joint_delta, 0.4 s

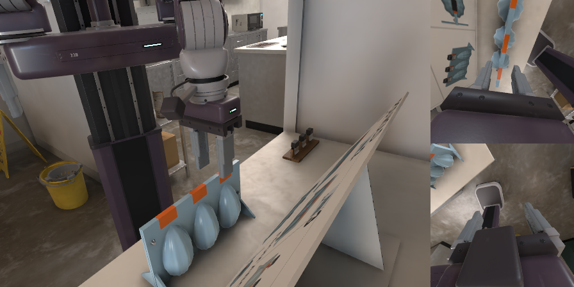R joints 12 8 25 124 0 23 -13, 331 -249 285, 0 0 -100, 0 -100 0, 94. L joints -18 45 22 96 0 17 130, 431 66 148, 1 0 -100, -93 -37 0, 43. Torso joints 931. Base. Camera 801 -109 388, -81 40 -44, 47 88 -7

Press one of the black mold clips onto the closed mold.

R500500500500499500501500 L637467564585517387346515 B500500500
